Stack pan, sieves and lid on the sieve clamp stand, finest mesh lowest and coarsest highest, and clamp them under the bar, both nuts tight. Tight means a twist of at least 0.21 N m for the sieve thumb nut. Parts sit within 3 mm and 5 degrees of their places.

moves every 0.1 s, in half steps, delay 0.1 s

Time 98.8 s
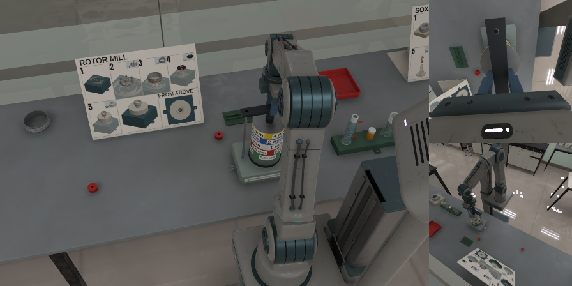C551 R545740474500600500520500402029e546647393

R500506500
R500506500
R500504500
R500504500
R500506500
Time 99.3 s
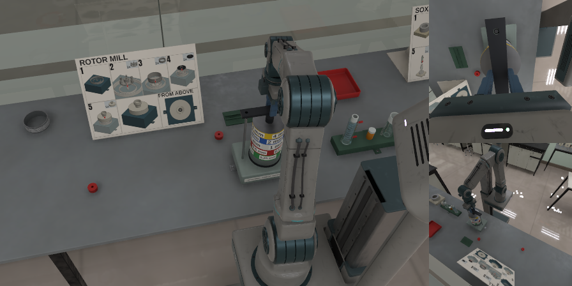C551 R544741474500600500520500402029e545647393

hold
hold
hold
R500486500
R499474498
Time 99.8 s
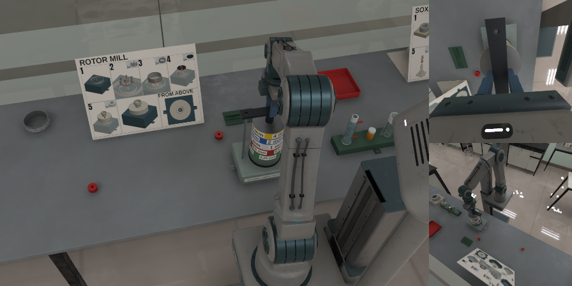C551 R545741474500600500520500402029e545647393

R502470493
R503472489
R504474480
R506476473
R505480471
